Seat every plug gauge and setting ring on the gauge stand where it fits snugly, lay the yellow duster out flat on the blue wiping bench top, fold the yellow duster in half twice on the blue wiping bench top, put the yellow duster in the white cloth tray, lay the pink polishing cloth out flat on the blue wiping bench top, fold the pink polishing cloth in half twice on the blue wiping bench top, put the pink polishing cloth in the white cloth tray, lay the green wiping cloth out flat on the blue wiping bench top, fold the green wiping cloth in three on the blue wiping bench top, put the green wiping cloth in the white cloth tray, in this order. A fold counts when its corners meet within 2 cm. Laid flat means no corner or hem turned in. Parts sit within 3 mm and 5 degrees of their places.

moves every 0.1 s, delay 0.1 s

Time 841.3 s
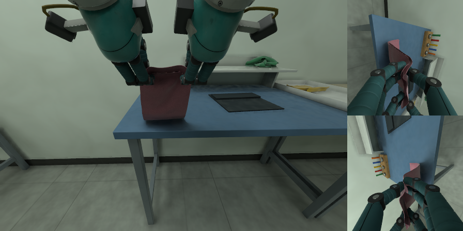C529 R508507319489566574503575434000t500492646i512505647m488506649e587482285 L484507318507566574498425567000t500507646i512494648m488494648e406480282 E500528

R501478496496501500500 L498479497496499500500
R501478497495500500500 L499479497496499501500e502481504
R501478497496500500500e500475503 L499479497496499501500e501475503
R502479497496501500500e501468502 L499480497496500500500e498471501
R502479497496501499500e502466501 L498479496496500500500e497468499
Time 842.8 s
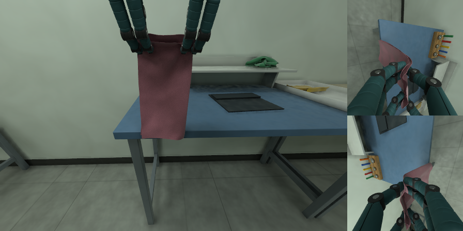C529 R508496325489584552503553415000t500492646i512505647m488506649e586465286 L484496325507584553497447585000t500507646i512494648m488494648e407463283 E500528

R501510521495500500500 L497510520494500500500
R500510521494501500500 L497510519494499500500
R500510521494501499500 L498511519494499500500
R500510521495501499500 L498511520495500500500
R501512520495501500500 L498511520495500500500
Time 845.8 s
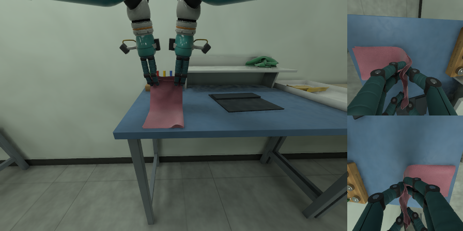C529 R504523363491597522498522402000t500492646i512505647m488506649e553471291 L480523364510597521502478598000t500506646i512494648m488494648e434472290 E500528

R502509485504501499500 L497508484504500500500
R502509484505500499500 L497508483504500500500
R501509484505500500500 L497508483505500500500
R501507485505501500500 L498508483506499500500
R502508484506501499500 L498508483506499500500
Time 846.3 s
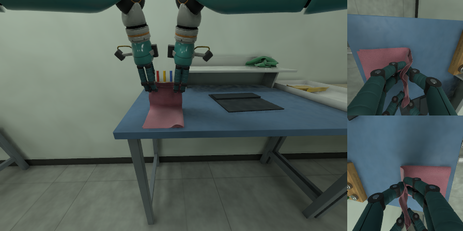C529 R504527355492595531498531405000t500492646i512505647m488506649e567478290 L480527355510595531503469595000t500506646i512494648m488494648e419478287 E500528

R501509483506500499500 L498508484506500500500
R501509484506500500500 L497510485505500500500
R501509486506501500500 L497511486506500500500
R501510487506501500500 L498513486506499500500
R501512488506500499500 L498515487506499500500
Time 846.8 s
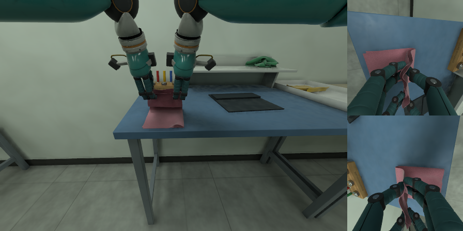C529 R503531347492590542498542409000t500492646i512505647m488506649e574482288 L480532347510591541502458591000t500506646i512494648m488494648e410482283 E500528

R501514487506500499500 L498514487506500500500
R501514487506501500500 L498513487506500501500
R501514487506501500500 L498514487507500501500
R501514487507500500500 L498515487507500500500
R501515488507500499500 L498514488506499500500
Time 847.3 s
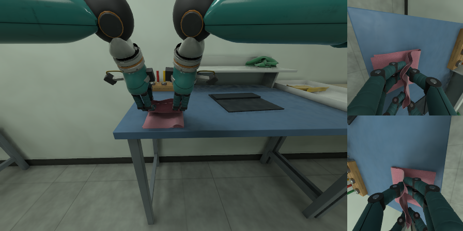C529 R503537341492586551498551414000t500492646i512505647m488506649e578487286 L479538341510586551503449586000t500506646i512494648m488494648e406487280 E500528

R502515489506501499500 L498514489506499500500
R502512491505501500500 L498513491505500500500
R502510493504500500500 L498510494504500500500
R502506496 L498506497
hold
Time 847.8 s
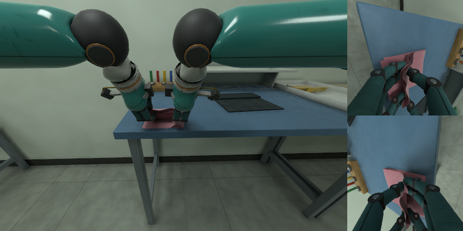C529 R503543336492581559498559419000t500492646i512505647m488506649e580492284 L479543337511581558503441581000t500506646i512494648m488494648e403492277 E500528

R502501500500501500500
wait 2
R502502500 L498502499
R503503499 L498503498
R502503498 L497503498
R502502498
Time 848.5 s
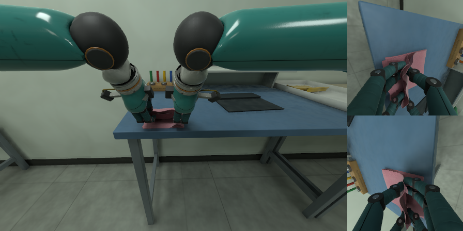C529 R504544335492581559498559419000t500492646i512505647m488506649e581492284 L480544336511581558503441581000t500506646i512494648m488494648e403492277 E500528

L497502499
hold
L497502500
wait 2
Rt500509495i500495497m500491495 Lt500491495i500507496m500507496
Rt500497498i500506499m500504497 Lt500504498i500496498m500495498
Rt500489499i500513499m500512498 Lt500513499i500488499m500488499
Rt500487500i500514500m500513499 Lt500514500i500487500m500487500
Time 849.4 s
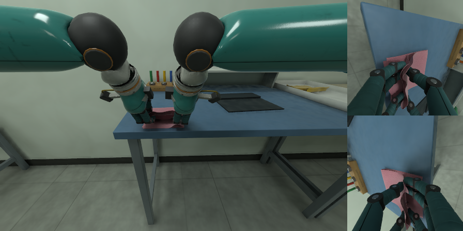C529 R504544335492581559498559419000t500492646i512506647m488507648e581493284 L479544336511581558503441581000t500507646i512493647m488493647e402493277 E500528

R500501499m500511500 Li500489500
Rt500496500i500504500m500505500 Lt500504500i500495500
Ri500501500 Lm500499500
hold
hold
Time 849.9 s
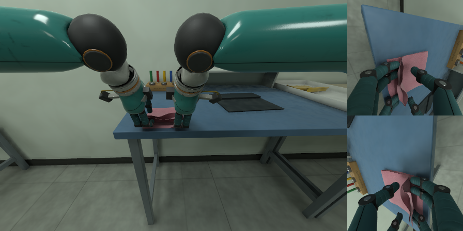C529 R504544335493581559498559419022t500480645i512519646m488519646e581493284 L479544336510581558502441581022t500520645i512481647m488481647e402493277 E500528

hold
R500500497498500500500 L500500497498500500500
R500499494495500500500 L500499494495500500500
R500498490492500500500 L499498490492500500500
R500498488490500500500 L498499488490500500500
R501499487489500500500 L499500487489500501500
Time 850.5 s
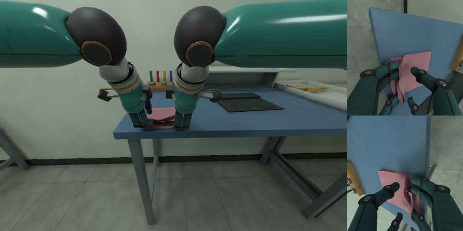C529 R504544332493584553498553415022t500480645i512519646m488519646e581492284 L478544333510584553502447585022t500520645i512481647m488481647e402491277 E500528

R502500488489500500500 L499500488489500501500
R501500489489500501500 L500500489489500500500
R500498490490500501500 L499498490490500500500
R500494493 L500493492
R500489495500500500500 L500489495
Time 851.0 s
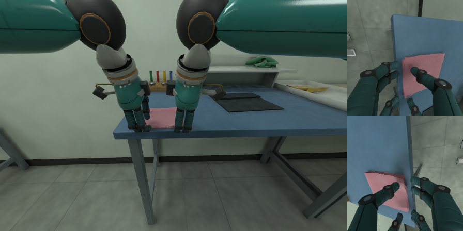C529 R504544325492593536497536407022t500480645i512519646m488519646e581491284 L478544326510593535503464593022t500520645i512481647m488481647e403489278 E500528

R500486496502500500500 L500487496502500500500
R500486496503500499500 L500486496503500500500
R500486496503500499500 L499486497503500500500
R500486497503500500500 L498487497503500500500
R500488498502500500500 L499489497503500500500
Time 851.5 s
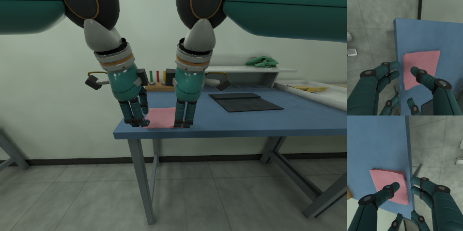C529 R504537323493592538498538408022t500480645i512519646m488519646e582487285 L478537324510592537503462592022t500520645i512481647m488481647e401486278 E500528

R499491499502500500500 L500491498
R499495500 L500494500501500500500
R500498500
L500500500
hold
Rt500495500i500505500m500505500 Lt500504500i500496500m500496500
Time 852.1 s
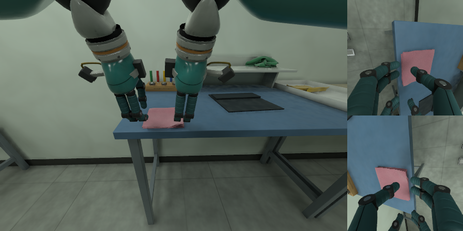C529 R504533322492591541498541409022t500480645i512519646m488519646e582485285 L478533323510591540503459591022t500520645i512481647m488481647e400484278 E500528

R500503499503500500500t500487500i500513500m500513500 L500503498503500500500t500513500i500488500m500487500
R499507497506500500500t500479500i500521500m500521500 L500507497506500500500t500520500i500480500m500480500
R499510494508500500500t500481500i500519500m500519500 L501511495508500499500t500520500i500480500m500480500
R498511493511500500500m500513500 L502512494511500499500t500513500
R497513493512500500500i500506500 L503513493512500499500
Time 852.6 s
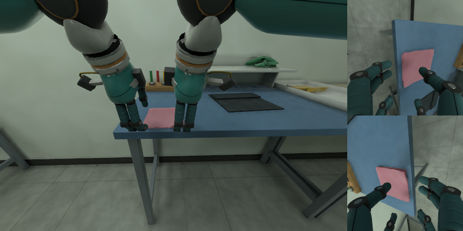C529 R504536321492585552498551414065t500458645i512540647m488540647e583489284 L478537322511585551502449586065t500542646i512460647m488460647e399488276 E500528

R497514492512499500500 L503513492512501499500
R498514493512499500500 L502513493512501499500
R498513494512500500500 L502514495512500499500
R498513499510500500500 L502513500510500499500
R497512505508500500500 L502512504508500500500
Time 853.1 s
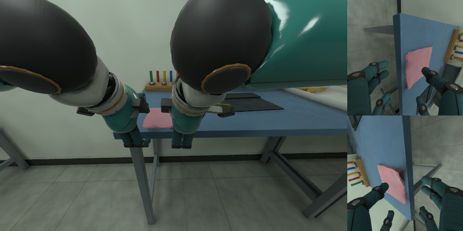C529 R503543318492574567498567426069t500456645i512543647m488543647e582495283 L479543319512574567502433574070t500544646i512457647m488457647e398495273 E500528

R497512507508500500500 L502512507508500500500
R498512507508500500500 L503512506508500500500
R499512507507500500500 L502512506508500500500
R498512507507500500500 L502512506507500500500
R498512507506499500500 L502511507506500499500
